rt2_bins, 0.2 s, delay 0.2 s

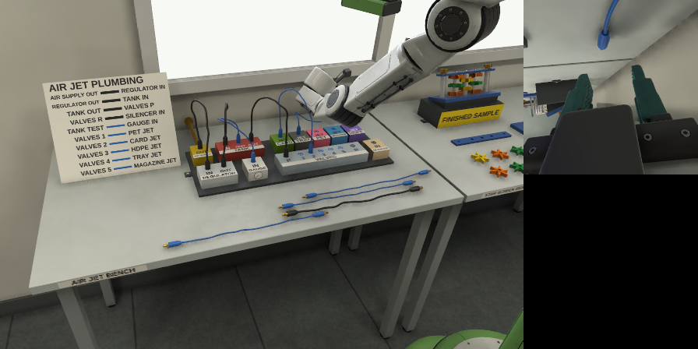R 834 -350 63, -4 -77 -64, 100 -5 0, 49. Base. Camera -57 862 755, 62 -54 -57, -65 -76 2

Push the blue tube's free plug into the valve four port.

0 127 128 121 130 127 127 182 128 128 128
